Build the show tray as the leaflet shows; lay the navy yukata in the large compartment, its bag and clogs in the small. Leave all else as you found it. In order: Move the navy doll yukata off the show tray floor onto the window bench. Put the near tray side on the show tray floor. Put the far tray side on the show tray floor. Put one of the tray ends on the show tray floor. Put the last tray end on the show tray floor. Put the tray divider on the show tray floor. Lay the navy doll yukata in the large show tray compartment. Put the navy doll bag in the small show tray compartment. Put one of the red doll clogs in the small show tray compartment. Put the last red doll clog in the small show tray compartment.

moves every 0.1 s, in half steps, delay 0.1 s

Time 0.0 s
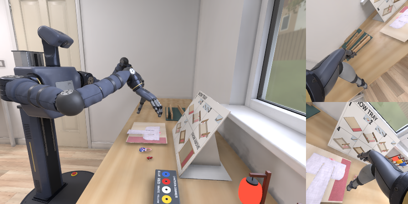C514 R497561443500600500597500477096t515488623i521606624m504606625r487607622l472604602e428535385 L464544574500600500403500523096t515512623i521394624m504394625r487393622l472396602e394555602

hold
R500496500 L500496500
R500484500e500484500 L500484500e500484500
R500468500e500468500 L500470500e500470500
R498456499e500460500 L498458499e502458501
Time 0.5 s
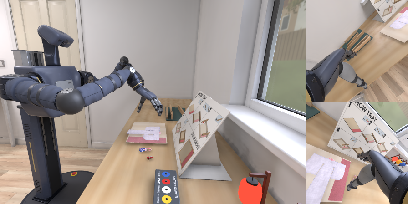C514 R497559443500600500597500477096t515488623i521606624m504606625r487607622l472604602e428533385 L464541574500600500403500523096t515512623i521394624m504394625r487393622l472396602e394554602

R498452499e502458501 L498450499e504454501
R500452500e502456501 L500450500e502454501
R500456500e500456500 L500456500e500456500
R500460500e500458500 L500460500e498458499
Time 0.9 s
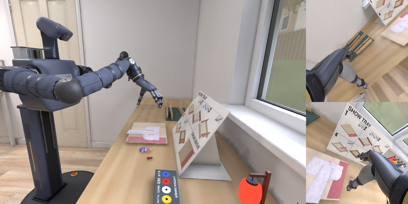C514 R497548443500600500597500477096t515488623i521606624m504606625r487607622l472604602e428524385 L464531574500600500403500523096t515512623i521394624m504394625r487393622l472396602e395544603

R500458500e500458500 L498458499e500458500
R500460500e500460500 L499460497e500460500
R500462500e500462500 L501462498e500462500
R500462500e500462500 L500462500e500462500
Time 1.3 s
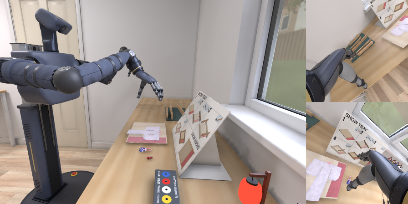C514 R497539443500600500597500477096t515488623i521606624m504606625r487607622l472604602e428515385 L464522574500600500403500523096t515512623i521394624m504394625r487393622l472396602e394535603

R498462499e500462500 L500462500e500462500
R498466499e498464499 L500466500e498466499
R500478500e499472497 L500478500e495476496
hold
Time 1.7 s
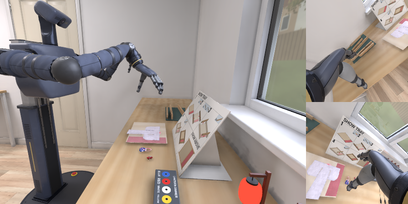C514 R497532443500600500597500477096t515488623i521606624m504606625r487607622l472604602e428506385 L464514574500600500403500523096t515512623i521394624m504394625r487393622l472396602e394526603

hold
hold
L500496500
hold
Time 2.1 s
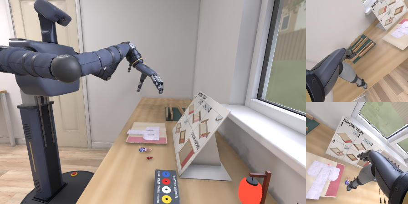C514 R497532443500600500597500477096t515488623i521606624m504606625r487607622l472604602e428505385 L464514574500600500403500523096t515512623i521394624m504394625r487393622l472396602e394525602

B502500500
B512500500
B528500500
B540500500
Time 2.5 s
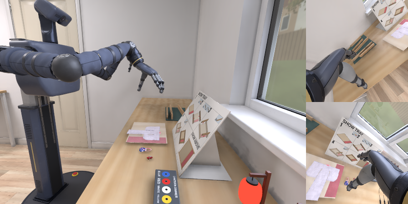C514 R499530443501600500597499477096t515488623i521606624m504606625r487607622l472604602e430505384 L466513574501600500403501523096t515512623i521394624m504394625r487393622l472396602e396525602

B542500500
B535500499
B520500500
hold
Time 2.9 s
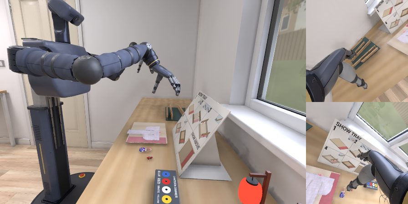C514 R518532438499600500597501477096t515488623i521606624m504606625r487607622l472604602e446505380 L485514569499600500403499523096t515512623i521394624m504394625r487393622l472396602e412525598

hold
hold
hold
hold
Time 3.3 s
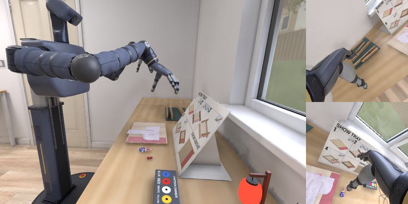C514 R516531439500600500597500477096t515488623i521606624m504606625r487607622l472604602e447505380 L483513570500600500403500523096t515512623i521394624m504394625r487393622l472396602e413525598

hold
hold
hold
hold
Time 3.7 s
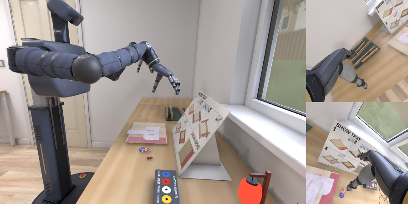C514 R517531439500600500597500477096t515488623i521606624m504606625r487607622l472604602e447505380 L484514570500600500403500523096t515512623i521394624m504394625r487393622l472396602e414525598

hold
hold
Le511510493
Le519516490
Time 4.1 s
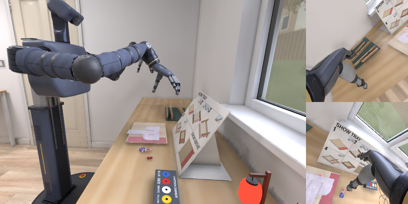C514 R517531439500600500597500477096t515488623i521606624m504606625r487607622l472604602e447505380 L484514570500600500403500523096t515512623i521394624m504394625r487393622l472396602e413525598

Rt500502501i500498501m500498500r500498500l500498501 Lt500498501i500502501m500502500r500503500l500502501e519516490
R498502495500498500500t500504501i500495501m500495500r500495500l500497502 L501506492t500490501i500510501m500511500r500511500l500508504
R493504491500496500500t500504501m500495500r500495500 L502510484t500489501i500511501m500512500r500512500l500508504e512514491
R486506486500494500500t500507501i500494500m500495500r500495500 L503514469500498500500t500487500i500512500m500512500r500512500
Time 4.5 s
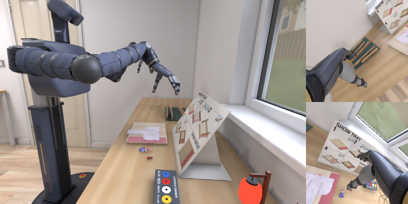C514 R516532438500600500598500478096t515491624i521602625m504603625r488603622l472602604e447505380 L484514569500600500403500523089t515506624i521402626m504401625r487401622l472401605e417528596

R480508480500492500500t500506500i500495500m500495500r500495500l500497502 L505522457t500488500i500511500m500512500r500512500l501506503
R475512476500490500500t500505500i500495500m500495500r500495500l500496502 L505530444500498500500t500487500i500512500m500512500r500512500l501513503
R472516473500488500500t500504500i500495500m500495500r500495500 L504532436500496500500t500487500i500512500m500512500r500512500l500511502
R470516470500486500500t500505500i500495500m500495500r500495500 L507534432500496500500t500495500i500504500m500505500r500505500l500507501
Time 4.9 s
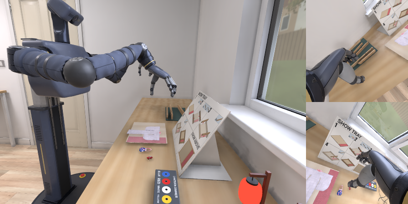C514 R511534434500600500599500484083t515498624i521595625m504597625r488597622l472598605e444507374 L485520558500600500402500521059t515490624i521417626m504416625r488416622l473413609e418530594

R470516470502486501500t500505500i500495500m500495500r500495500l501498501 L509536433500496500500t500497500i500505500m500505500r500505500l500505500
R471516468501486503500t500505500i500495500m500495500r500495500 L509536435t500501500i500501500m500501500l500505500
R471516468499486502500t500505500i500495500m500495500r500495500l500498501 L508536437498496499500t500490499i500507499m500503499
R471518468500486500500t500505500i500495500m500495500r500495500l500496502 L507538434t499500500i500501500m500501500l500501500
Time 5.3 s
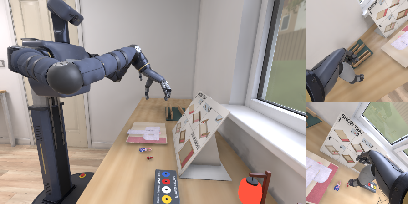C514 R505537427500600500600500495070t515504624i521588625m504590625r488590622l472596606e438511364 L487528544499600500402499519049t515486624i521422626m504421625r488422622l473420609e419528595

R471518468500486500500t500504500i500495500m500495500r500495500 L506540430501498498500t500489498i500507499m500504499
R471516468500486500500t500504500i500495500m500495500r500495500l500496502 L504540429501496498500t500502500i500498500m500501500e528458506
R471514468500486500500t500504500i500495500m500495500r500495500l500497501e463502461 L504540431498496499500i500498500e540486489
R470514470500486500500t500504500i500495500m500495500r500495500l500496501 L507538432498496499500t500505501
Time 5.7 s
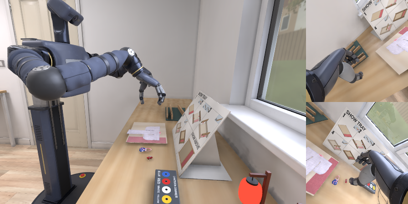C514 R499541420500600500600500506059t515509624i521582625m504584625r488584622l472591608e430514356 L488537529500600501401500516040t515479624i521426625m504424625r488423622l473421609e423520597

R470516472500488500500t500504500i500495500m500495500r500495500l500496500 L507538432
R470516472501488503500t500504500i500495500m500495500r500495500l500498500 L506538432500498500500
R469514468501486503500t500504500i500495500m500495500r500495500l499501499 L506536432500496500500
R469516468500486500500t500504500i500495500m500495500r500495500l499503498 L506536430
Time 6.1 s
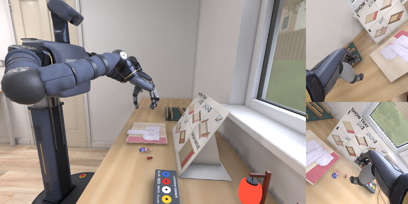C514 R492544414500600500599500516048t515514624i521576625m504578625r488578622l473583611e421515348 L489545514500600500401500514045t515483624i521423625m504424625r488423622l473421609e436529588

R470518470500486500500t500504500i500495500m500495500r500495500l499503498 L506538432500498500500
R471522475500486500500t500504500i500495500m500495500r500495500l499503498 L507538432500496500500
R473524475500486500500t500504500i500495500m500495500r500495500l499508498 L507536432
R473528480500484500500t500504500i500495500m500495500r500495500 L508536431500496500500
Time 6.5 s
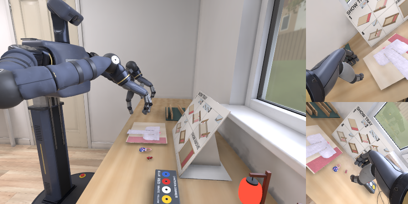C514 R485549407500600500596500527037t515519624i521569625m504571625r488571622l473583611e411516342 L491553499500600500401500511045t515483624i521423625m504424625r488423622l473421609e446540573

R476530483500484500500t500504500i500495500m500495500r500495500 L507538432
R477534487500486500500t500505500i500495500m500495500r500495500 L506540432498498499500
R477536492500486500500t500505500i500495500m500495500r500495500 L507540434498496499500
R479536494500486500500t500505500i500495500m500495500r500495500 L505542434500496500500
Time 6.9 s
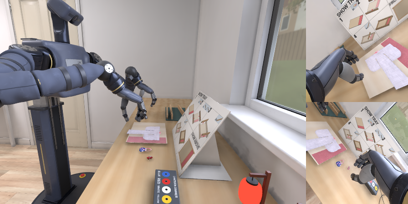C514 R480556404500600500593500538025t515524625i521563625m504565625r488565622l472590609e402517338 L492562484499600500400499509045t515483624i521423625m504424625r488423622l473421609e451548559

R479536494499486502500t500505500i500495500m500495500r500495500 L504542436
R479536494500486500500t500505500i500495500m500495500r500495500 L505548440500498500500
R478536496502484501500t499504500i500495500m500495500r500495500 L507554445498496499500
R476536496502484501500t499504500i500494500m500495500r500495500 L507562456
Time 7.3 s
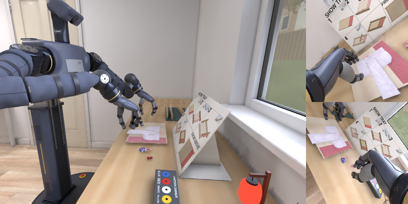C514 R475564403500600500588500548013t516530625i521557626m504559625r488559622l472590609e397519336 L494572470499600501400499506045t515483624i521423625m504424625r488423622l473421609e453554546

R476534496500486500500t500504500i500494500m500495500r500495500 L510568467
R478532496500488500500t500505500m500495500r500495500 L511566476501500498500e490512488
R480526497500490500500t500505500m500495500r500496500 L509556482
R484520496500492500500t500505500m500497500 L507540488
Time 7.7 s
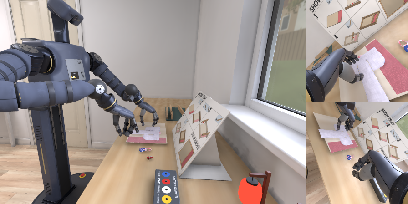C514 R471571402500600500583500556002t515535625i521551626m504553626r488553622l472590609e392520335 L496586463500600501400500505045t515483624i521423625m504424625r488423622l473421609e451558540

R491514497500494500500t500505500 L505528491
R494508498t500505500 L503514497
Ri500499499 L502504501
Rt501511496i500494497m500497498
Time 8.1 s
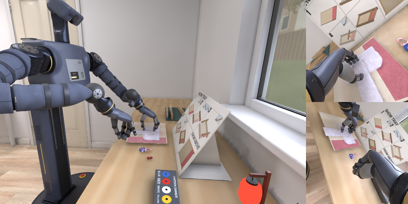C514 R469574401500600500580500559000t515540625i521551626m504550626r488551622l472590609e389520334 L497592461500600500400500505045t515483624i521423625m504424625r488423622l473421609e449559539

Rt502521491i499488495m500494497l500499500
Rt505534481i498480491m501491495l500498501
hold
Ri498480490l501498501
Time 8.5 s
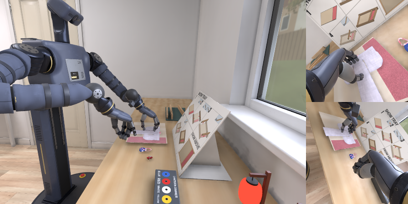C514 R469574401500600500581500559000t514545623i521551626m504549625r488551622l472589609e389520334 L497592462500600500400500505045t515483624i521423625m504424625r488423622l473421609e449559539

Rl501499500 L500502500
L498508499
Rl500501500 L498510499
Rl500503499 L500510500
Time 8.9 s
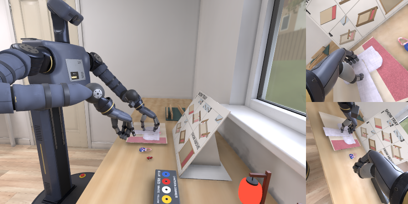C514 R469574401500600500581500559000t515546623i521552626m506549625r488551622l473585610e389520334 L497593461500600500400500505045t515483624i521423625m504424625r488423622l473421609e449560539

Rt505528483 L499510502
L499510502
L499508502
L498508499
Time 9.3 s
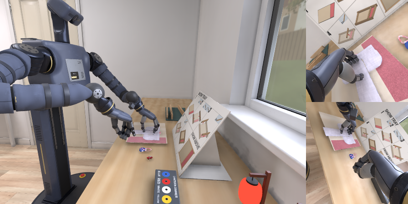C514 R469574401500600500581500559000t515546622i521552626m506549625r488551622l473586610e389520334 L497595462500600500400500505045t515483624i521423625m504424625r488423622l473421609e448560540

Rt505528484 L498510499
L500500500
Lm500499501
hold
